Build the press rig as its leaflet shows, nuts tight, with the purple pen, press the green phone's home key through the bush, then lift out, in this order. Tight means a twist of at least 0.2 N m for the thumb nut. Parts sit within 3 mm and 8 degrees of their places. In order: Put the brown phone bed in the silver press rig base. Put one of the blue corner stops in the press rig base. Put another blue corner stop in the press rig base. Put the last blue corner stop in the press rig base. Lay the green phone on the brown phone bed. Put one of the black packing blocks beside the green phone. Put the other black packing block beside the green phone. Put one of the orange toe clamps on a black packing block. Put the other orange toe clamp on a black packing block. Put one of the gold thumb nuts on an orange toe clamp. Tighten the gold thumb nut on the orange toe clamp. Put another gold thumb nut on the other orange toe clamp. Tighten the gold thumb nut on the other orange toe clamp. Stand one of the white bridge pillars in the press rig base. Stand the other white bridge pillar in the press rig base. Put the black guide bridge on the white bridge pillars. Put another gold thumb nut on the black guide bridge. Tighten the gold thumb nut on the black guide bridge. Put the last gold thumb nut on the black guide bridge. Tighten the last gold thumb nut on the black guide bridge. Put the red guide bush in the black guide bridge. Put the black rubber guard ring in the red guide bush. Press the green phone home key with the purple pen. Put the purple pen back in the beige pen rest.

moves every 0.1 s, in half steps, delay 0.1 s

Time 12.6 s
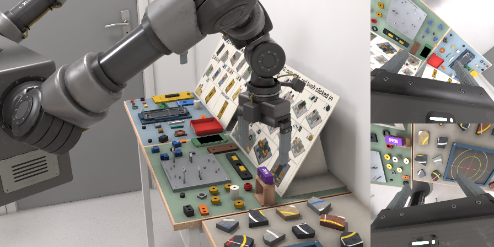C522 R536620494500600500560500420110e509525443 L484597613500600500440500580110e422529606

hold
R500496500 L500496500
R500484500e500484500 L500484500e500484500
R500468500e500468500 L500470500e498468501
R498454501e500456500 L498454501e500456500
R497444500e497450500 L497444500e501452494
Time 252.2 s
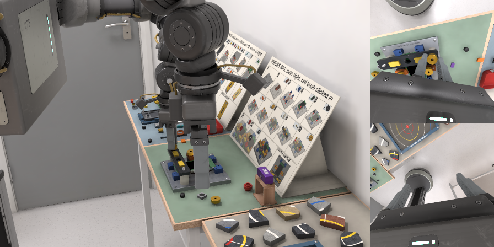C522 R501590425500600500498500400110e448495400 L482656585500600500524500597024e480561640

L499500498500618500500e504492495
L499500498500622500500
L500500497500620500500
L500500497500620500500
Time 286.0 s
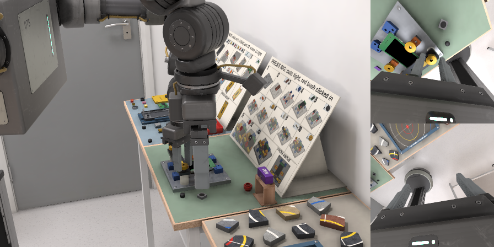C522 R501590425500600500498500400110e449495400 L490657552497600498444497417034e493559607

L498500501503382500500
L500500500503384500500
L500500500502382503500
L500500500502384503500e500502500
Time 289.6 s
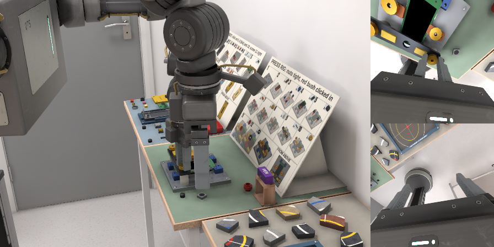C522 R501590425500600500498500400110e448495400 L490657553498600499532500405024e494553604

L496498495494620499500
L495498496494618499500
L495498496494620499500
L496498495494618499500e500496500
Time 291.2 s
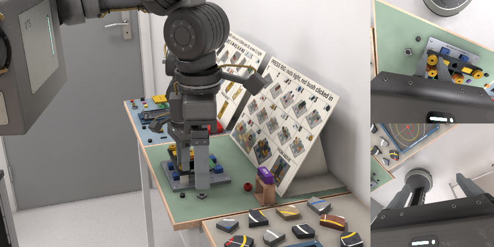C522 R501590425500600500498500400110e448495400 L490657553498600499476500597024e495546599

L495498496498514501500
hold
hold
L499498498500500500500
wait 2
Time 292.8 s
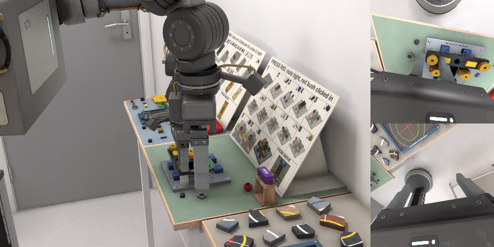C522 R501590425500600500498500400110e448495400 L490657553498600499482500598034e495546599

L497498500498468501500
L496498498500424503500
L497500500501394502500
L499500498503384500500
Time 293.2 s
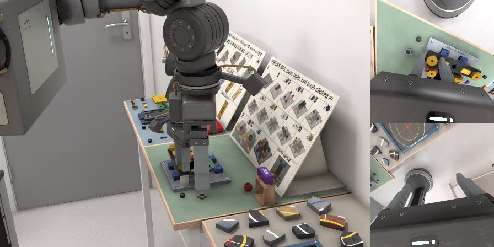C522 R501590425500600500498500400110e448495400 L490657552497600498450500587034e495547600

L499500498504384502500
L500498500502382503500e500514510
L500498500502382503500
L500498500503384500500
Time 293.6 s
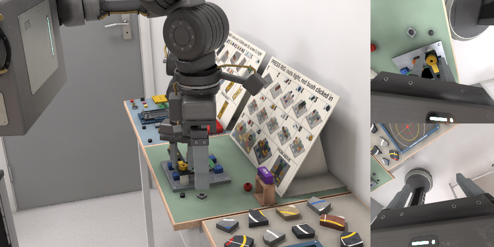C522 R501590425500600500498500400110e448495400 L490657552497600498403498523034e494552603

L500500500503382500500
L500500500503382500500
L500500500504382502500
L500500500504384502500e497516507
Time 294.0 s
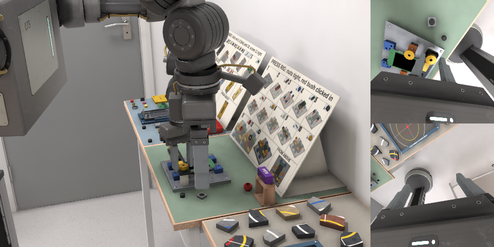C522 R501590425500600500498500400110e448495400 L490657552498600498423497436034e494557606

L500500500502384503500
L500500500501384502500
L500502500504384502500e498518504
L500500500504382502500
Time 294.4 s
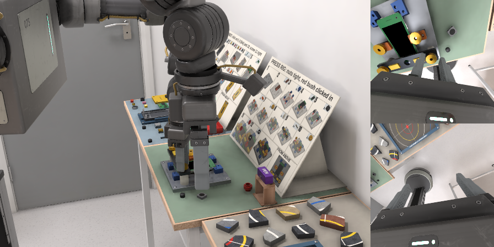C522 R501590425500600500498500400110e449495400 L490657552497600498494498400034e493560608

L500500500504380502500
L500500500503382500500e497514507
L500500500504382502500
L498498501504384502500e502492496
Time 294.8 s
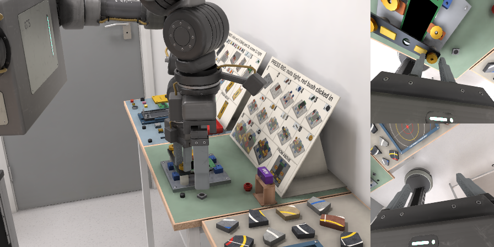C522 R501590425500600500498500400110e448495400 L490657552498600498570500428034e492563609

L497498500502384503500
L499498498503384500500e500500500
L500500500504382502500e500504503
L500500500504384502500e502492496
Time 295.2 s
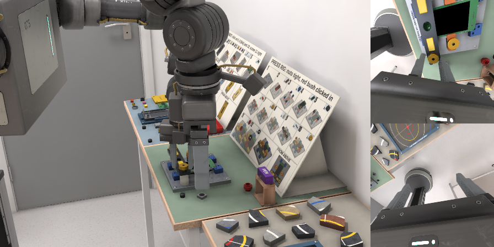C522 R501590425500600500498500400110e448495400 L490657552498600499600502501034e493563609

L500500500502382503500
L500500500501382502500e498506504
L498500501504382502500
L498500501504384502500e500502500
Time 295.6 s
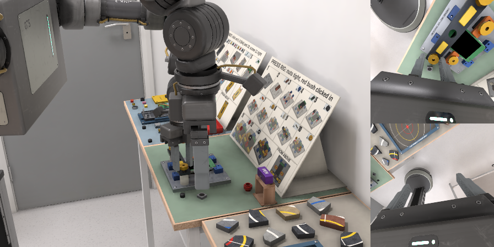C522 R501590425500600500498500400110e448495400 L490657552498600499566503575034e492564609

L499500498501416502500e502490496
L500500500500458500500
hold
L500500500500500500466
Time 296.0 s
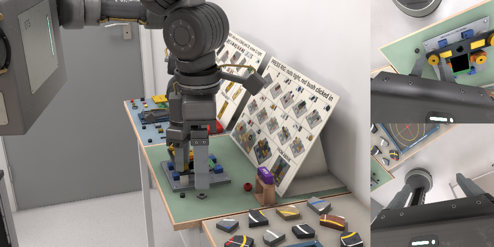C522 R501590425500600500498500400110e448495400 L490657552498600498534502594034e493563608

hold
hold
hold
hold
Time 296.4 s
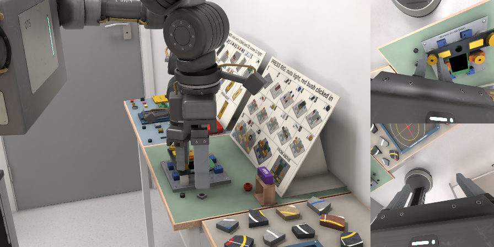C522 R501590425500600500498500400110e448495400 L490657553498600499534502594024e493563609

hold
L496500495497546500500
L498500494497590500500e504482492
L498500494496614498500
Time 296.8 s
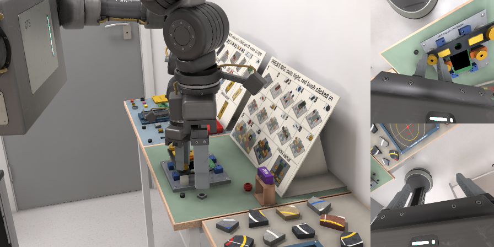C522 R501590425500600500498500400110e448495400 L490657553498600499559502581024e493561608

L498498494494618499500
L498498494494618499500
L495498494496618501500e503482490
L495498494496618501500e503480490
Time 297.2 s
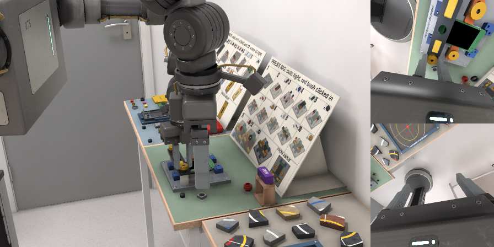C522 R501590425500600500498500400110e448495400 L490657553498600499599502513024e494558607

L495498494496618501500e503478490
L495498494494618499500e502482489
L495498494494618499500e503480490
L494498495494620499500e503480488
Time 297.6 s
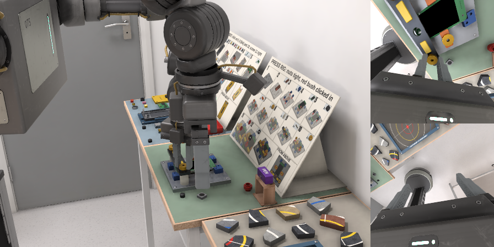C522 R502590425500600500498500400110e449495400 L490657553498600499577501436024e494553604

L494498495496618498500
L494498495496618498500
L495498496496618498500
L495498496496618501500
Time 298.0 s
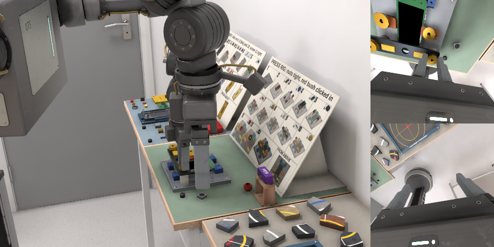C522 R501590425500600500498500400110e448495400 L490657553498600499507499400024e495550602

L495498496496618501500e500500500
L495498496496618501500
L495498496494616499500
L495498496494618499500e500502507
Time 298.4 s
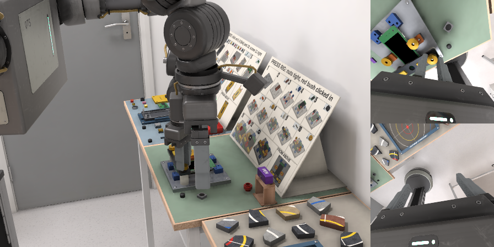C522 R501590425500600500498500400110e449495400 L490657553498600500441498420024e495550601

L495498496494618499500
L495498496496620501500
L493498497496616501500e500502507
L495498496496594501500
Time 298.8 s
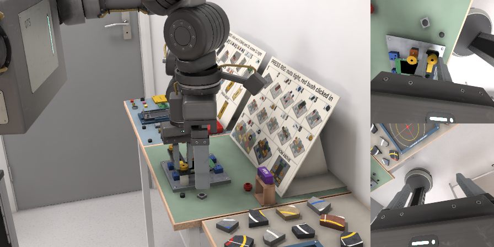C522 R501590425500600500498500400110e449495400 L490657553498600499401498488024e495549601

L495498496496574501500
L496498498497562500500
L496498498498558501500
L496498498498558501500e500500500
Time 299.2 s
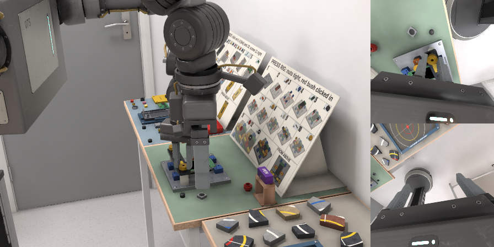C522 R501590425500600500498500400110e449495400 L490657553498600498408499538024e495549601

L496498498497558500500e499512508
L496498498497558500500
L496498498497558500500
L498498497497558500500
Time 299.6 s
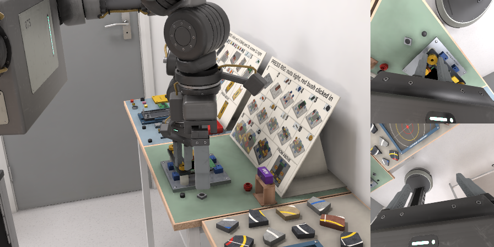C522 R501590425500600500498500400110e449495400 L490657553497600499433499574024e495549601

L496498495497560500500
L496498495497560500500
L496498495497556500500
L496498495497544500500
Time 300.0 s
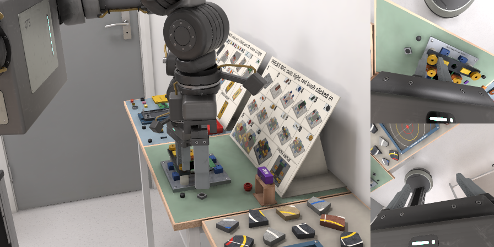C522 R501590425500600500498500400110e449495400 L490657553497600499462500593024e495548600

L496498495497532500500
L496498495497524500500
L499500498500494500500
hold
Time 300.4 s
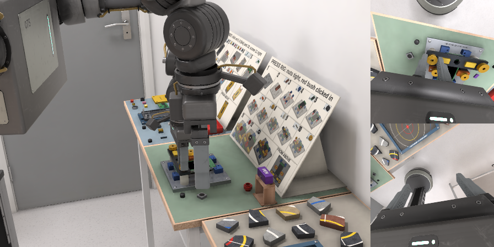C522 R501590425500600500498500400110e449495400 L490657553497600499478500598024e495547600

hold
hold
hold
L500500500500508500500
L500500500500516500500
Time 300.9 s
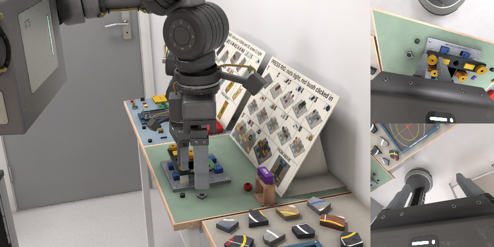C522 R501590425500600500498500400110e449495400 L490657553497600499475500597024e495547600

hold
hold
hold
L500500500500504500514
L500500500500504500509
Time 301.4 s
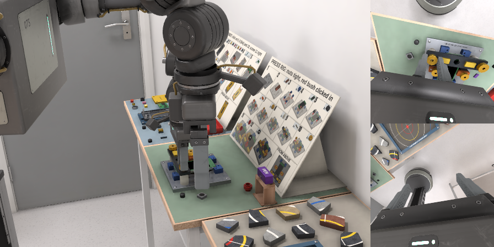C522 R501590425500600500498500400110e449495400 L490657553497600499481500598024e495547600

hold
hold
L502488499500498500500
L508468497500492500500
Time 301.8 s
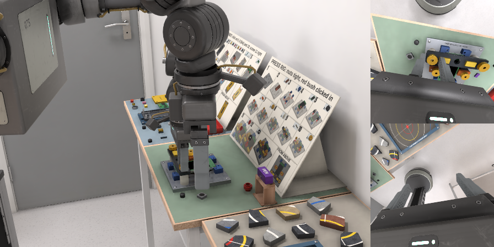C522 R501590425500600500498500400110e449495400 L490657553497600500482500598033e495547599

L518464494500482500500
L530480493500472500500
L541500492500464500497
L547510493502460499507
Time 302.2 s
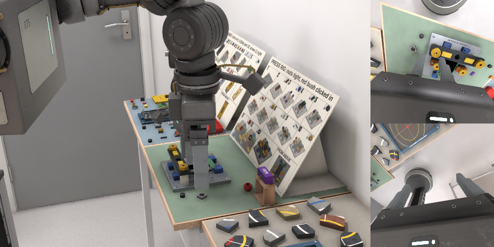C522 R501590425500600500498500400110e449495400 L494652552497600499468500595033e495543600

L546512492502458499500
L545512490502460499500
L545512490502458499500
L545510490500460497500
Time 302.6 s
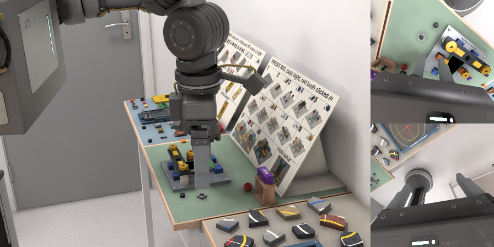C522 R501590425500600500498500400110e449495400 L505654550498600500439499579030e495548598

L545510490499460498500
L544512493500460500500
L545512495502460499500
L544512493502460499500
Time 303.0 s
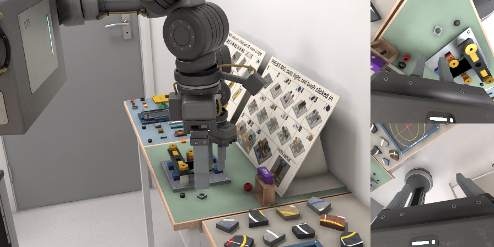C522 R501590425500600500498500400110e449495400 L513656549498600500421499561030e495551596

L545512490500460497500
L546512492500460497500
L544512493500460500500
L546510492500458500500
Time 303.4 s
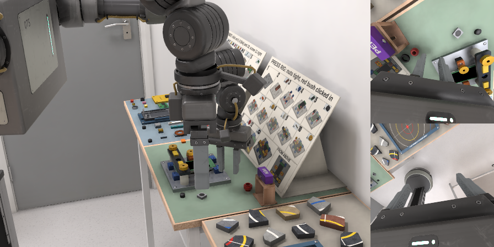C522 R501590425500600500498500400110e449495400 L522659547499600500407499537030e495555591

L545512490499460498500
L543512491500462497500
L537516493502468499500
L524522492502478499500
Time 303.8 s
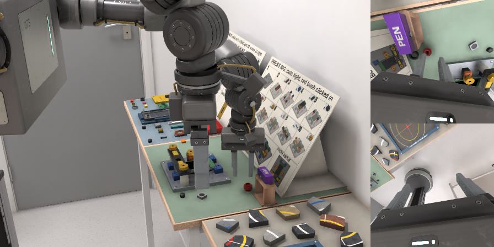C522 R501590425500600500498500400110e449495400 L532662545499600500400499507030e495562583

L514522495500488497500
hold
hold
L498498501500500500500
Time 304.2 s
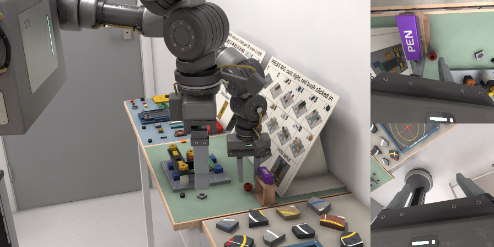C522 R501590425500600500498500400110e449495400 L534665544500600500400500502030e494564580

hold
L500502500
L501512502
L498524504
L498530504
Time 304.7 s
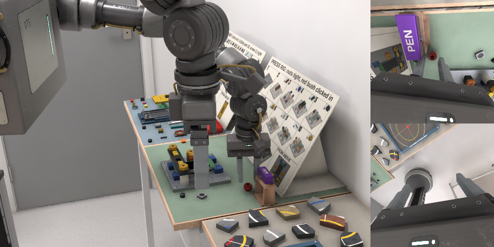C522 R501590425500600500498500400110e449495400 L534666545500600500400500502030e494566580

L500526503
L501514502
hold
hold
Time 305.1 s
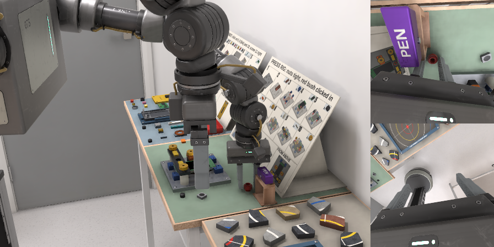C522 R501590425500600500498500400110e449495400 L534670545500600500400500502030e493568579

L500500500500500500470
hold
hold
hold
